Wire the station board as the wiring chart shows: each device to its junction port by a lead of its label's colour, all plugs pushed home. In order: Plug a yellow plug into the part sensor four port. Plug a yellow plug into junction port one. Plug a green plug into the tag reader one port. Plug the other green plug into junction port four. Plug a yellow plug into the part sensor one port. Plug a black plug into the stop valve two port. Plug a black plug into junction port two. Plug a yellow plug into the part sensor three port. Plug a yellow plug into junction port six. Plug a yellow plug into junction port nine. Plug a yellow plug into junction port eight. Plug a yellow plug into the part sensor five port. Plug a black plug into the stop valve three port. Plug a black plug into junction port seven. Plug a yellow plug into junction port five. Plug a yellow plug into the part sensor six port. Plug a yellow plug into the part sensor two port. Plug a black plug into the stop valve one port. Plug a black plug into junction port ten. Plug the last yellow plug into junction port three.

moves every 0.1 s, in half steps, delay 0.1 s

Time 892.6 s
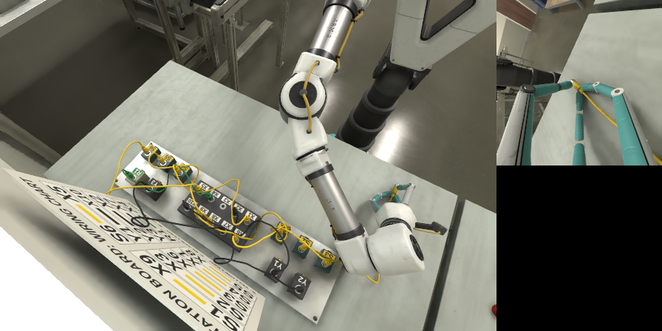C563 R599667313547562563463578451015t500478699i509505701m491505701e525605345

hold
hold
Ri497498499m505499498
Ri495497498m508498497
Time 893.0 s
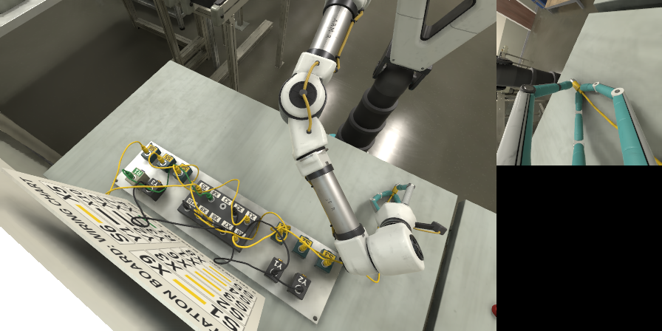C563 R599668313547562563463578450015t500478699i508504700m491504701e525605345

Ri492496497m510498497
Ri490498497m511499497
Ri489500497
Ri488501496m511500496
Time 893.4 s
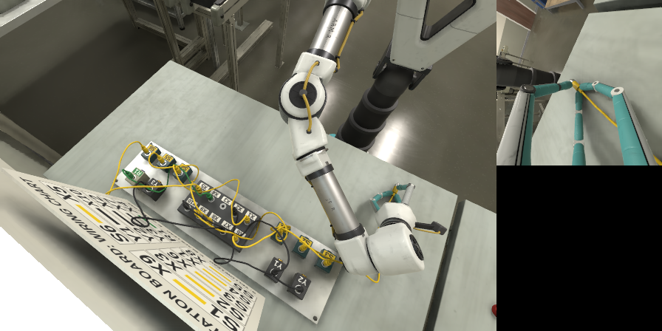C563 R599668313547562563463578450014t500478699i509503700m492504700e525605345

hold
hold
hold
R498486500
R492470499
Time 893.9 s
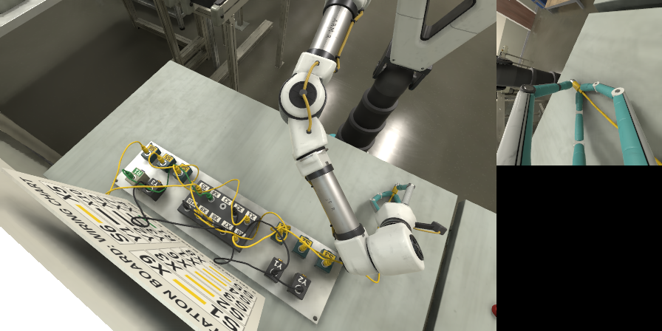C563 R599668313547562563463578450015t500478699i508504700m492505700e525605345

R480440496491500505500
R470418495481498512500
R462402494472498517500
R458402496468496521500
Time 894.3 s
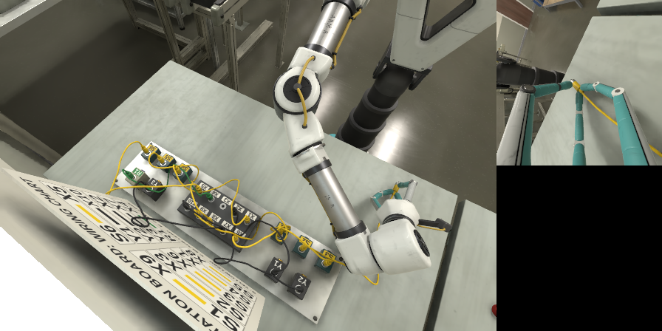C563 R596660312545566560461575447015t500478699i508504700m492505700e521600346

R452404497468496521500
R444408498466496521500
R436414498466498521500
R432420499468498521500
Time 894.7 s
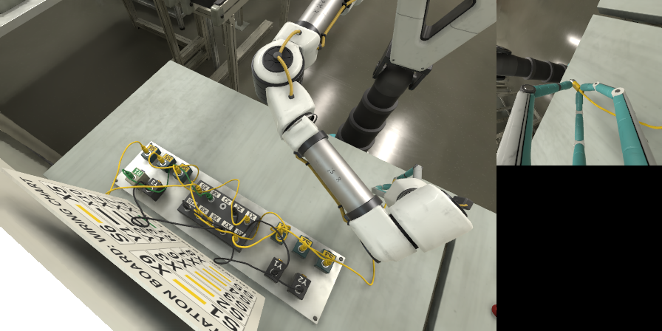C563 R587645310535581546454558433015t500478699i508504700m492505700e509586349

R428428501468498521500
R423432502468496521500e445426545
R419438504468496523500
R415442503468496523500
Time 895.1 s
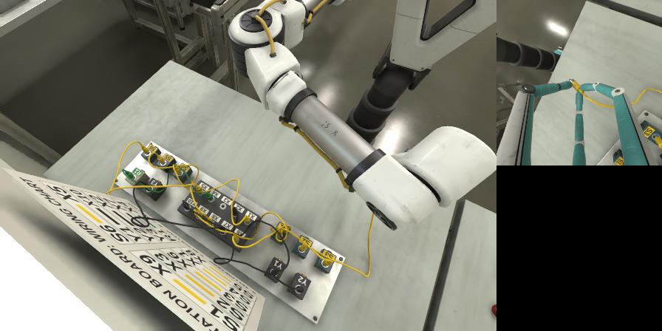C563 R574634309525592529449538423015t500478699i508504700m492505700e499573355

R415448505468496523500
R413450505468496521500
R411452507468496521500
R409456509468498521500
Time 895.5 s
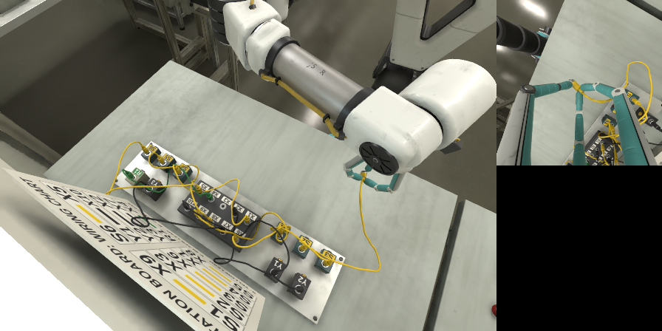C563 R558625308512599511447515416015t500478699i508504700m492505700e490563365

R406460511468498523500
R406466513466498523500
R406470513466496523500
R406476511466496523500
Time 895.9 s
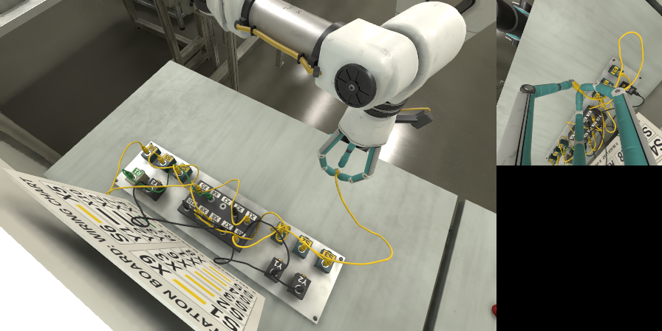C563 R541618308499600491448492415015t500478699i508504700m492505700e482558379

R406482511468496523500
R408488511468498523500e465500605
R408492515468498521500e468504613
R406498515466498521500
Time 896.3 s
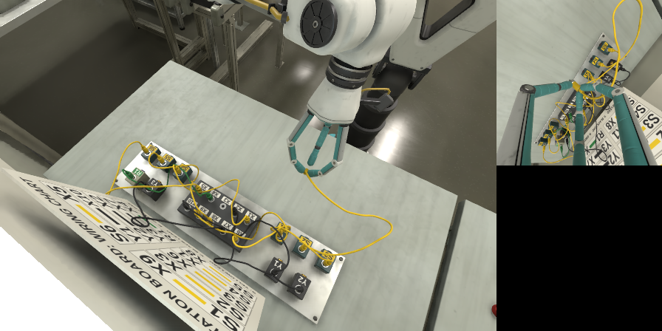C563 R524615308488595471452469418015t500478699i508504700m492505700e475557395

R402506512466496523500
R402516510468496523500
R403524508472498519500
R405530506478498514500
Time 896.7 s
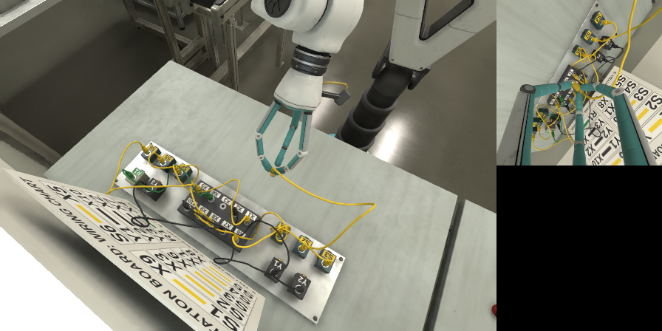C563 R506615309477585453459448425015t500478699i508504700m492505700e471560414

R407538505
R412548499
R418560492
R431570485
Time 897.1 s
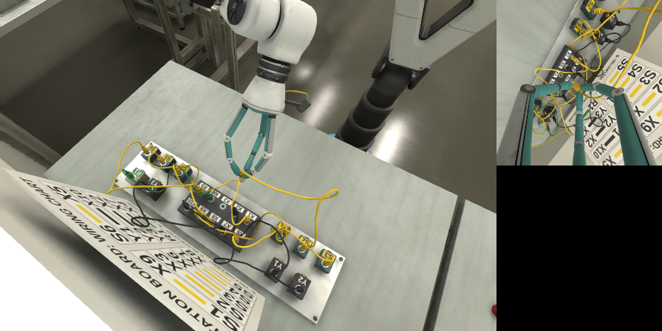C563 R489621309473579445463439430015t500478699i508504700m492505700e471564428

R448566481
R466558480
R484542482
R493530487
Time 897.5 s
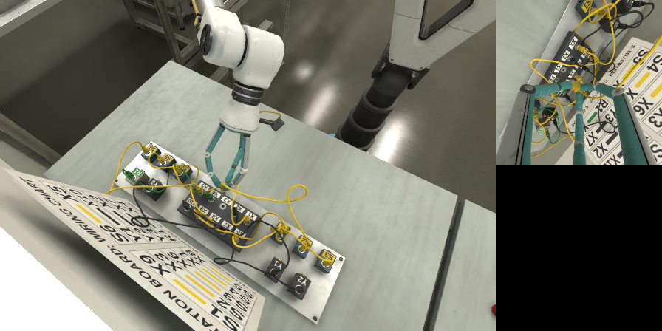C563 R479633306473579445463439430015t500478699i508504700m492505700e471568430

R497518494
R500510496
hold
hold
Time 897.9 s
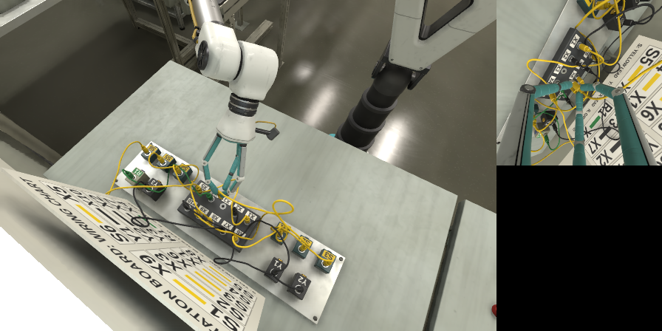C563 R477638304473579445463439430015t500478699i508504700m492505700e471569428

hold
R504498500498500500500
Re499494506
hold
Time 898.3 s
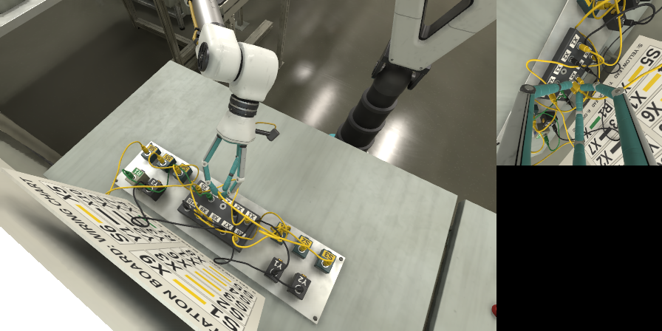C563 R477638304473579445463438430015t500478699i508504700m492505700e471569428

R502496500
hold
hold
hold
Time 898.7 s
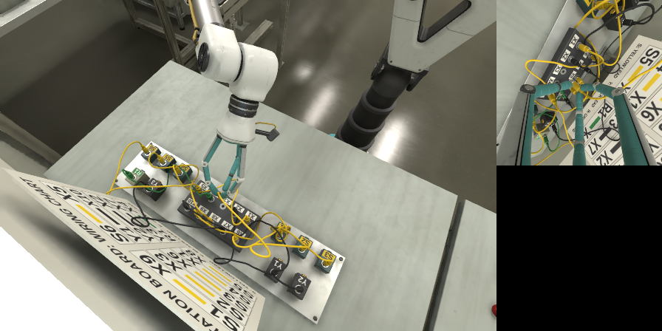C563 R477638304473578444463438431015t500478699i508504700m492505700e470569428

R502502500500502500500
R502508500
R504520498498504498500
R504528498498506498500
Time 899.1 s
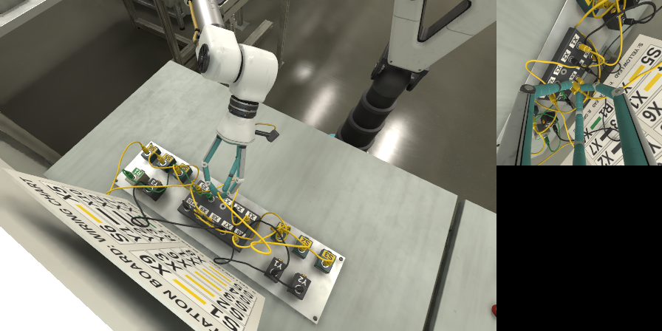C563 R477639304472579445462438431015t500478699i508504700m492505700e470569428

R504530498
R504526498
R502518498
R502510500
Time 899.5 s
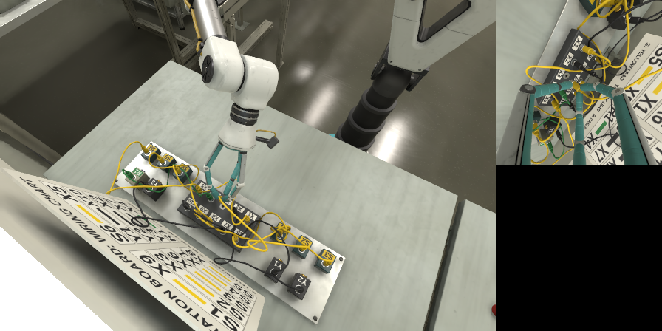C563 R477644303472578445460438432015t500478699i508504700m492505700e470570427

R502504500
R502502502
hold
hold
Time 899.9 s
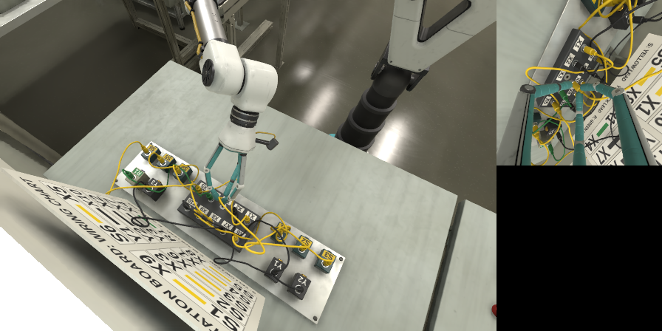C563 R477645303472578445460438433015t500478699i508504700m492505700e470571426

hold
R504498500
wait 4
R504500500500500498500
R504502500
R504506500
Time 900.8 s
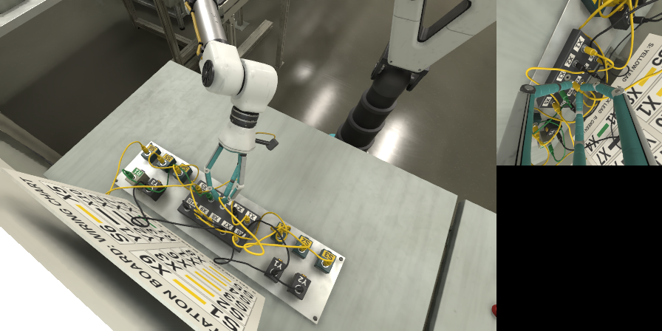C563 R477646303472579445460438432015t500478699i508504700m492505700e470571426

R504506502
R504508502
R504506502
R504506502
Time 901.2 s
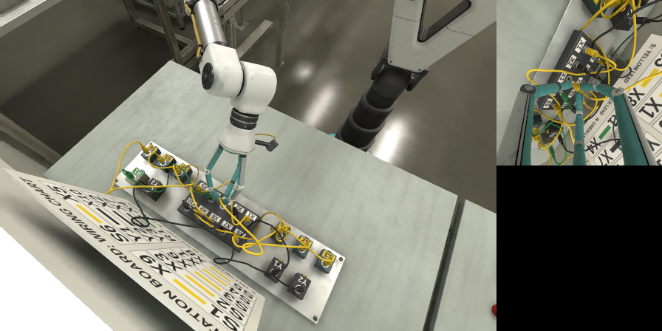C563 R477647303473579445459439432015t500478699i508504700m492505700e470571426

hold
R502502502
R502502500
R502502502
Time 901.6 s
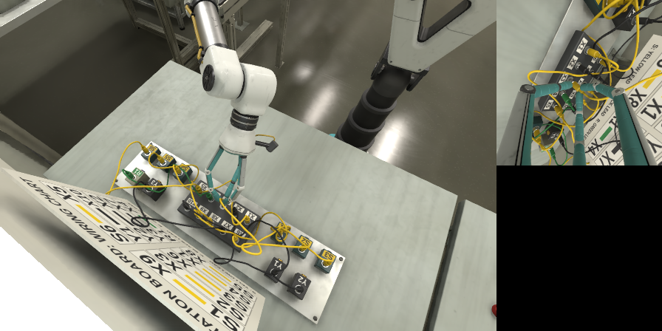C563 R477649304473579445459439432015t500478699i508504700m492505700e470572426

R502502500
hold
R502502500
R504502500
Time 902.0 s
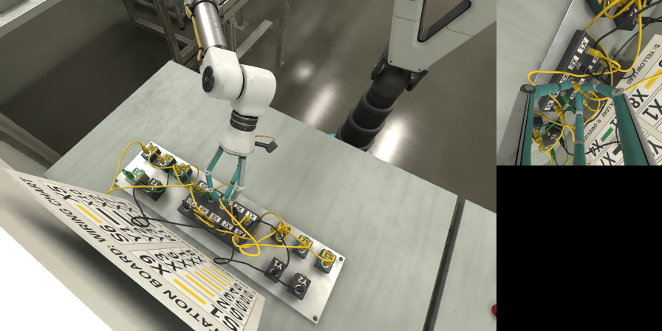C563 R477649303473579445459439432015t500478699i508504700m492505700e470572426

R504502500
R504502500
hold
R502502500
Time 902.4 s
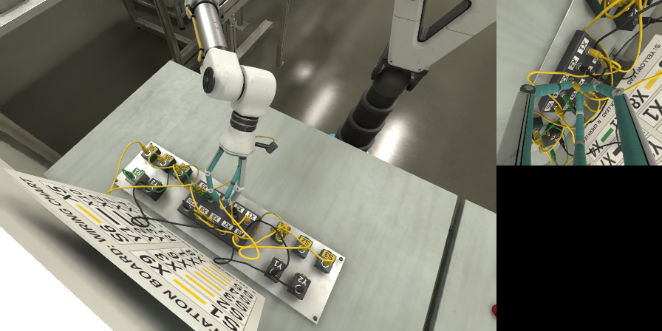C563 R477650303473579445459438433015t500478699i508505700m492506700e470572426

hold
hold
hold
hold
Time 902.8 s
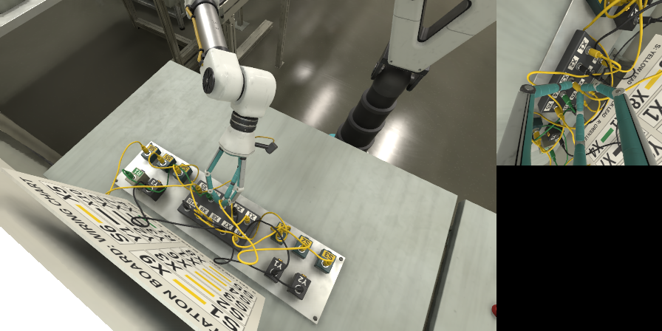C563 R477650303473579445459438433016t500478699i508506700m492507700e470572426

hold
R504502502
R504504504
R503506506
R503508506
R503510506
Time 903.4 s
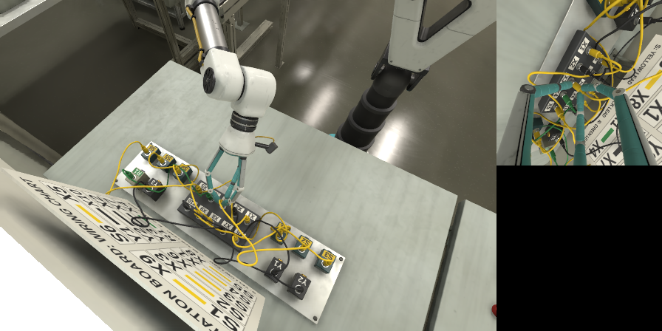C563 R477650303473578444460438433016t500478699i508506700m492508700e470572426

R504510504
R502512504
R502512504i488495496m510493496
Ri488494496
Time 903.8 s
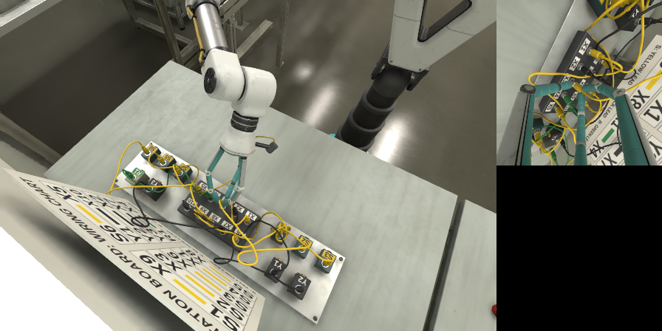C563 R477650304472578444460438433019t500478699i509509700m493510700e470573426

hold
Ri493495498m506495498
hold
hold
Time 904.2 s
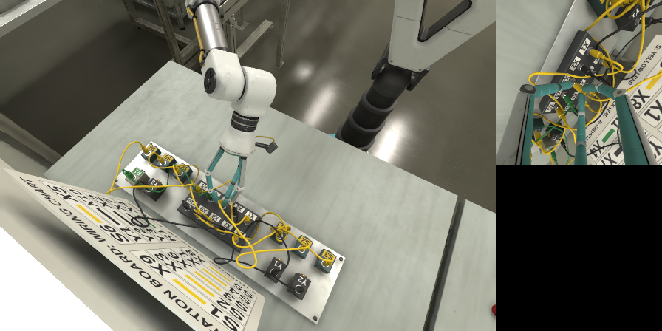C563 R477651304472578444460438433020t500478699i509509700m492511700e470573426

R502504502
R502500502
R502496500
R502492498
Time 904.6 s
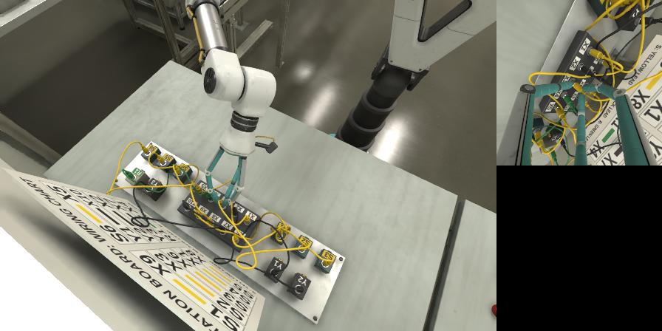C563 R477650304473578444460438433019t500478699i509509701m492510700e470573426

R502492498i493496498
R502492498i493498498m507498498
Ri493500498
hold
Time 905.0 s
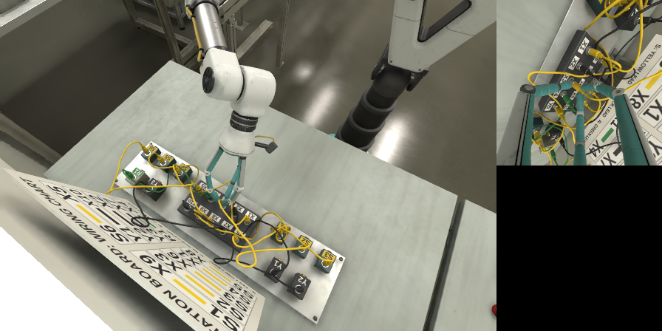C563 R477650303473579445459439432017t500478699i508506700m492508700e470572426

Ri494499498m506498498
hold
hold
Ri495495498m504493499
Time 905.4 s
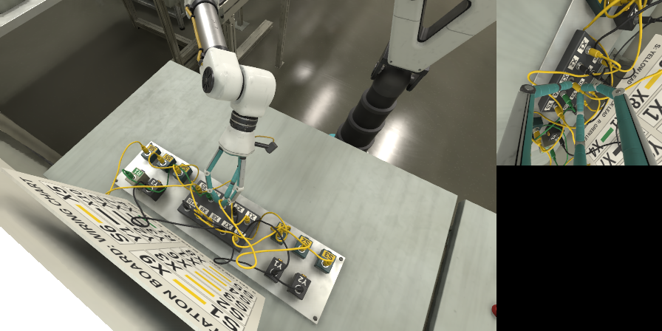C563 R477649303473579445459439432017t500478699i508506700m492507700e470572426

Ri494494498m503491499
Rm503491499
Ri492497498m505493498
Ri491500498m508496497
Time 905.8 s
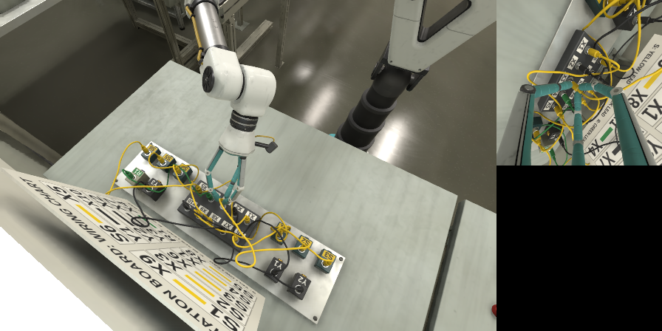C563 R477649303473579445459438433014t500478699i507501700m490502701e470572426

Ri490502497m511499496
hold
hold
Rm509497497
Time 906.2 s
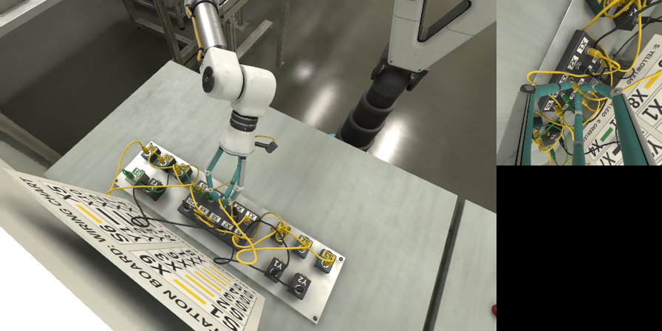C563 R477649303473579445459438432014t500478699i507502700m491503700e470572426

hold
hold
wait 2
R502496502
R502494502496498502500
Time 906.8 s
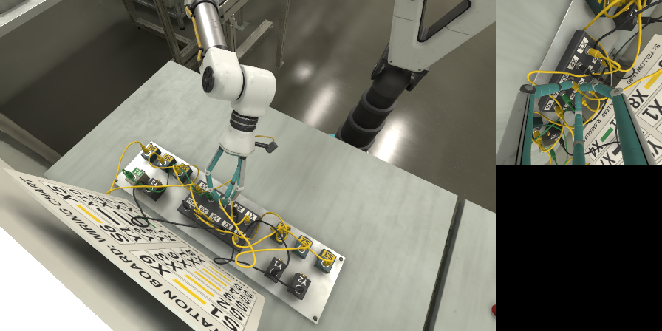C563 R477649303473579445459438432014t500478699i507503700m491503700e470572426

R504494502492496503500
R504494502489494505500
R504494502489494505500
R504494500491494505500
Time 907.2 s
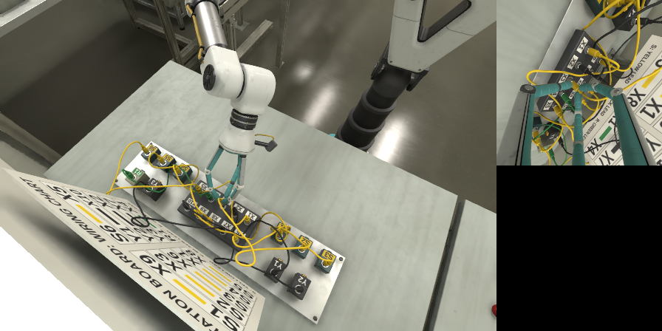C563 R477649303473576442461436434014t500478699i507503700m491503700e471572428

R502496500492496503500
R502498500494498503500
hold
R504498498
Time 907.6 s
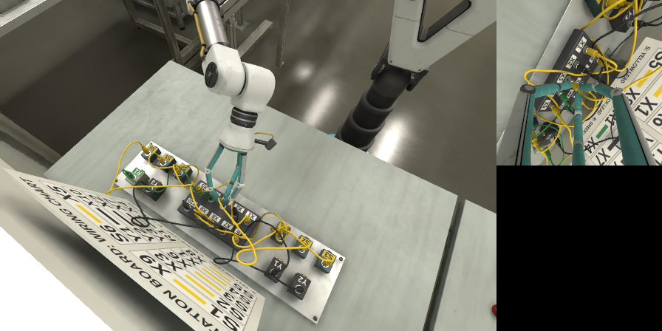C563 R477648303473573437464432436014t500478699i507503700m491503700e471573431

hold
hold
hold
hold
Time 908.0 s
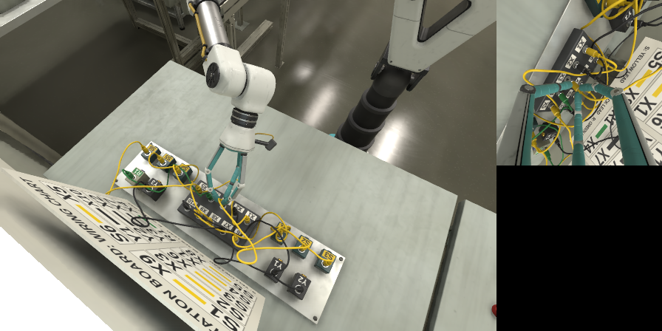C563 R477648303472572437465431437014t500478699i507503700m491503700e471573431

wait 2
Rt500494500
hold
Rt500494500
Rt500496500
